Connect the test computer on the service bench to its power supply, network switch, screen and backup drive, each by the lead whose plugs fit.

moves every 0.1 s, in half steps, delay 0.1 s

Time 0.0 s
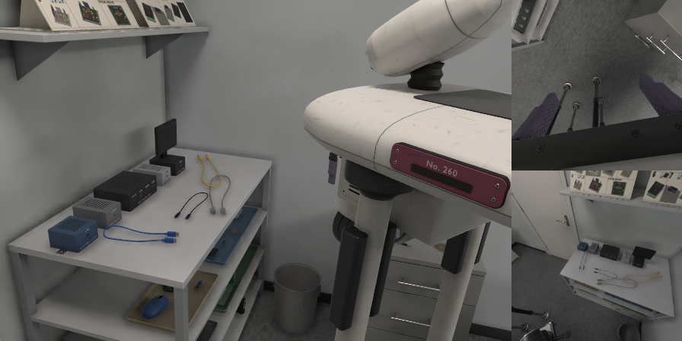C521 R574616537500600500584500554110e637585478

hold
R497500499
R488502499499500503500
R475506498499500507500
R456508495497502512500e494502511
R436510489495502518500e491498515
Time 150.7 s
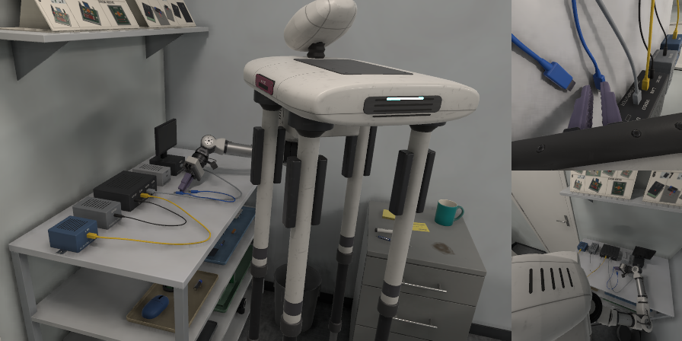C521 R434669622460563433482423439012e547640657

R501494506
R502496504
R501498502
hold
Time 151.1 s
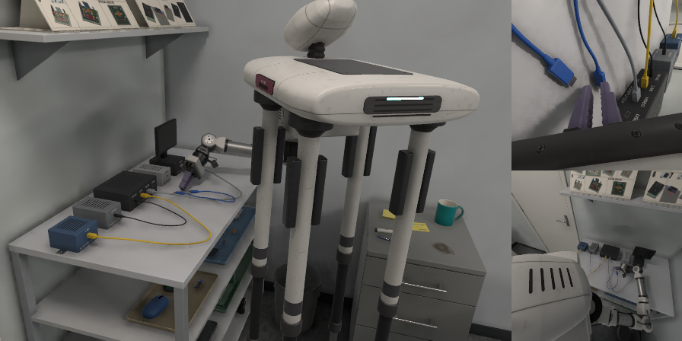C521 R434668624460563433482423438012e548639657

hold
R503496501505500498504
R505490502511502495500
R510484502516504493500
R511484504520506491500
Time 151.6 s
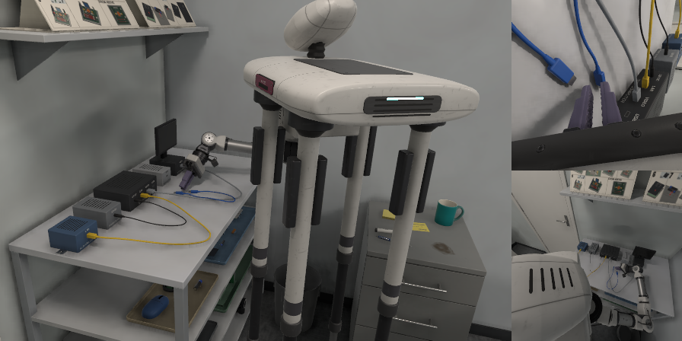C521 R435667624461566436480426436012e548637658

R512484503523508488500e504442518
R512488503522510486500
R512492503522510486500
R513496505522510486503
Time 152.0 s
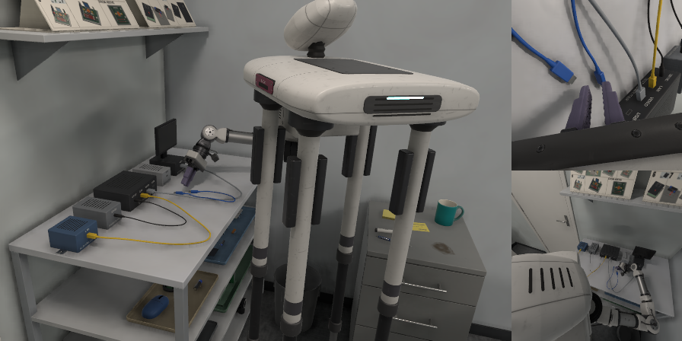C521 R437663625464578449471438427016e548627661

R513498505523510483500
R512500503523512483500e485442511
R512500503521512484500
R512498503519512483500
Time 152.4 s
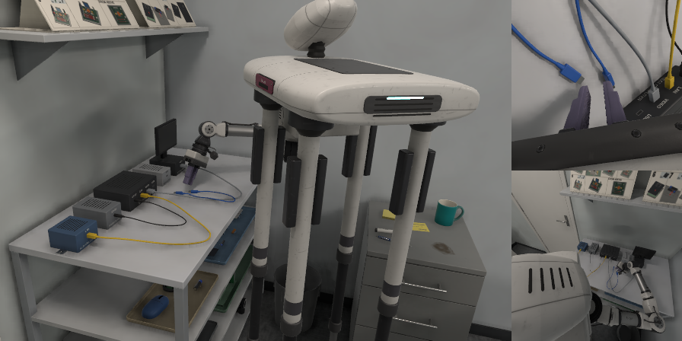C521 R440663626470589465459455421019e546616664

R514500502519514483500
R514502502519514483504
R514500502518516481500
R512498503517516479505e462450499
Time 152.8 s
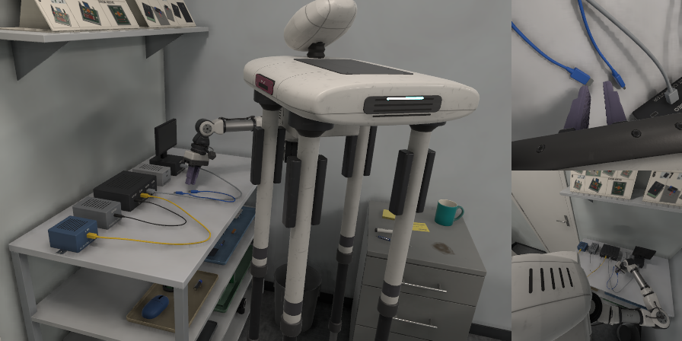C521 R443663626478596480447471420019e542606665

R512498503517518479500
R512500501515518480506
R511502500512516484500
R510500502509514485500
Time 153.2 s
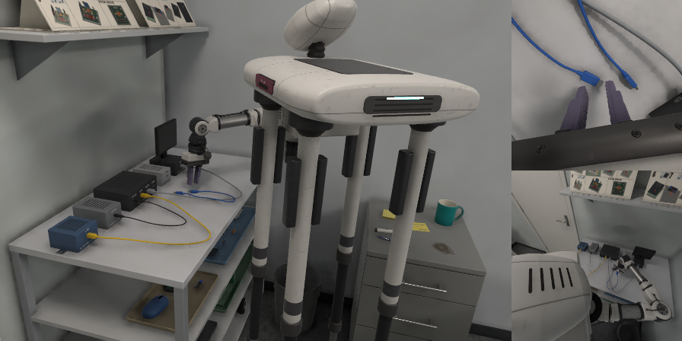C521 R445663627490599494434489426025e534597664

R507500501508510488500
R504500500505512491500
R503500501502528495500e490486498
R503500501501552497500
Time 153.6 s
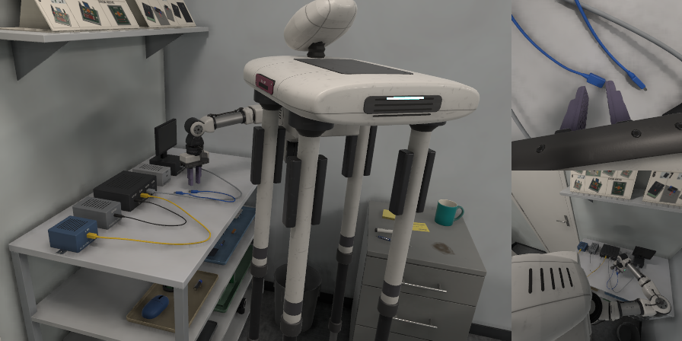C521 R447663627499600500427499431025e530594664

R500500500500576500500
R500500500500594500500e499492498
R500500500500604500500
R500500500500606500500e499488498
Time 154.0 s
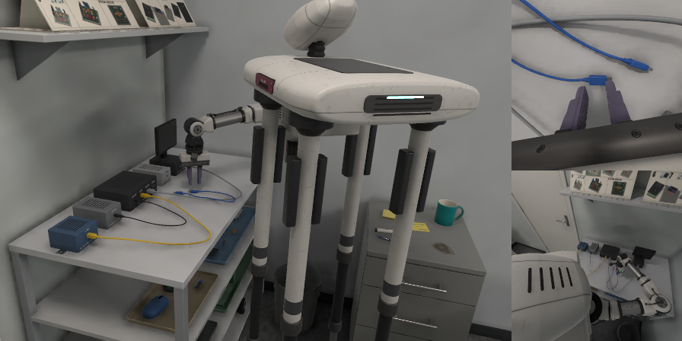C521 R447663627500600500403500475025e529592663

R500500500500604500500
R500500500500604500500e502488499
R500500500498604501500
R500500500500606500500e499486498
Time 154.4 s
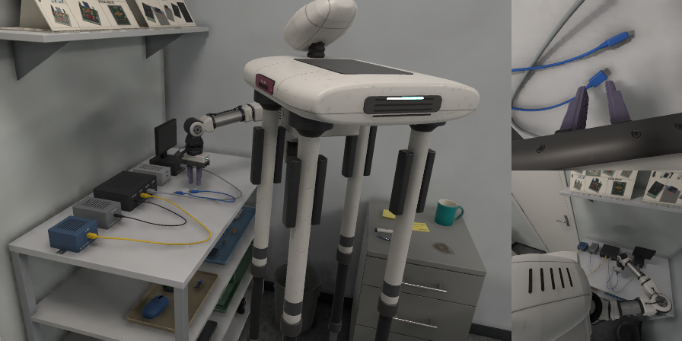C521 R447663627500600500412500547025e529590663

R500500500500606500500
R500500500500602500500e498486496
R500500500498582501500
R500498500500558500500
